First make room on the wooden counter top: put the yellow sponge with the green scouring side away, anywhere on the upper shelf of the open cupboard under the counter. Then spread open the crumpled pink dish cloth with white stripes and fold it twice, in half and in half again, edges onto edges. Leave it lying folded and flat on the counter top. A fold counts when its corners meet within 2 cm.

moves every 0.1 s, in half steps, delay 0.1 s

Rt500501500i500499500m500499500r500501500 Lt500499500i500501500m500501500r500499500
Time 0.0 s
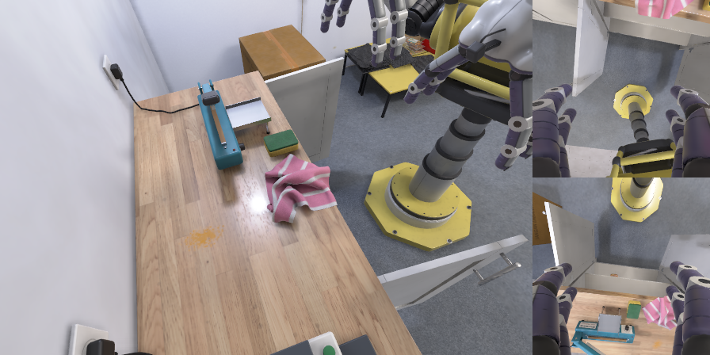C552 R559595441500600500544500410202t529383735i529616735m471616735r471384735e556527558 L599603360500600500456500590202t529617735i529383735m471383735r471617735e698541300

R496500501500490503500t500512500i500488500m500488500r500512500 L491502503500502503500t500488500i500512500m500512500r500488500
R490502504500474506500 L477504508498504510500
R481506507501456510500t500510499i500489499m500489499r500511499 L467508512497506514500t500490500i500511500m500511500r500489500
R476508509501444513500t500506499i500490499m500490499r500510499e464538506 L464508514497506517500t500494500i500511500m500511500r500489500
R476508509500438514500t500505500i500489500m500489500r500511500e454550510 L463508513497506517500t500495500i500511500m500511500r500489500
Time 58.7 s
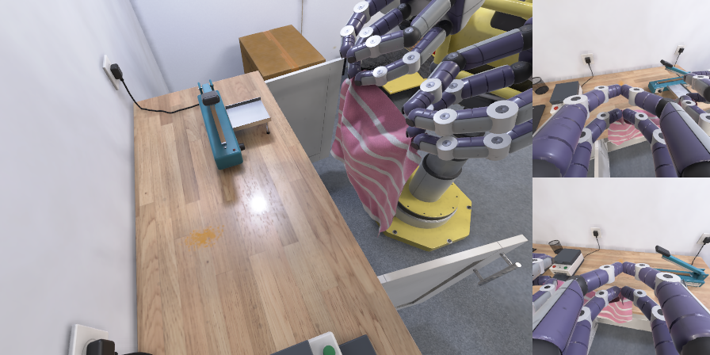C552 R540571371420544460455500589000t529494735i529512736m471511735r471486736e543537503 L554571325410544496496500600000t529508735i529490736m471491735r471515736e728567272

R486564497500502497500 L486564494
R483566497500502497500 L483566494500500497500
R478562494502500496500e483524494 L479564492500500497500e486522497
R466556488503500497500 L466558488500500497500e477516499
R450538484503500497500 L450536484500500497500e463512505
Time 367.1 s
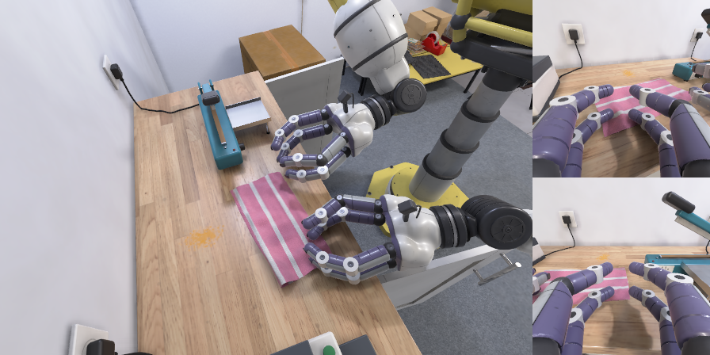C552 R504633366409524467466500594032t530471735i529529734m471529735r471472735e533538471 L517641311403524503503500600032t529529735i529472735m471471734r471529735e712630278

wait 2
R496512487500496500500t500496500i500504500m500504500r500496500 Lm500500501
R492522474500494500500
R491528473500494500500
R496528479500494500500
R499528487
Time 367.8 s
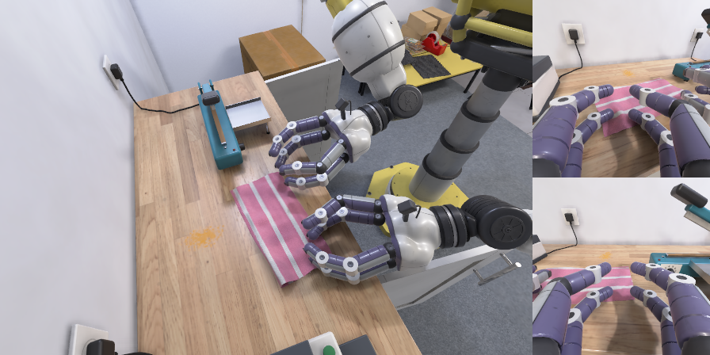C552 R502637362410524465464500593040t530467735i529532734m471533735r471468735e533541470 L517641311403524503503500600032t529529735i529472735m471471735r471529735e712630278

R497526494
R499516499
hold
hold
Rr500499500
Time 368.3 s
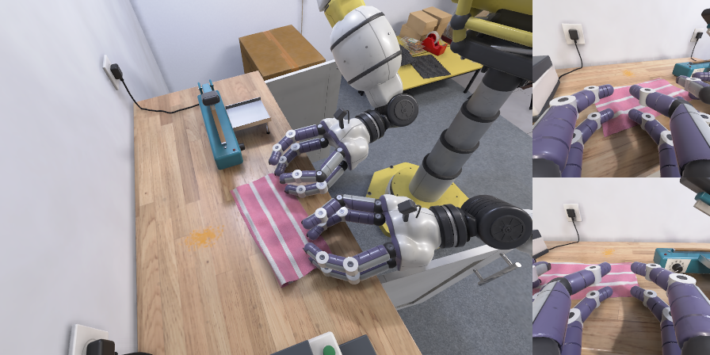C552 R502642360410524463462500593040t530467735i529533734m471533735r471468735e532545468 L517641311403524503503500600032t529529735i529472735m471471735r471529735e712630278

Rm500500499
hold
Rt500505500i500495500m500495500r500505500
R500502497m500496500
R500502494t500505500i500495500m500496500r500505500
R500502494t500505500i500495500m500495500r500505500
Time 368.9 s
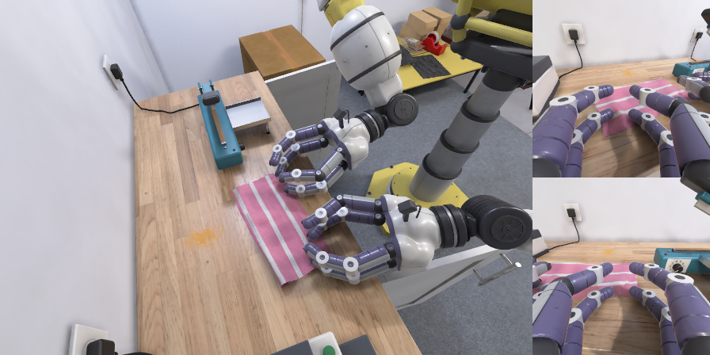C552 R502642360410524463462500592031t530472735i529528734m471529734r471471735e532544468 L517641311403524503503500600032t529529735i529472735m471471735r471529735e712630278

R502502496t500505500i500495500r500505500 Lm500500499
R502502496t500505500i500495500m500495500r500505500
R500502494t500505500i500495500m500495500r500506500
R500502494t500505500i500495500m500495500r500506500
R500502494t500505500i500495500m500495500r500506500
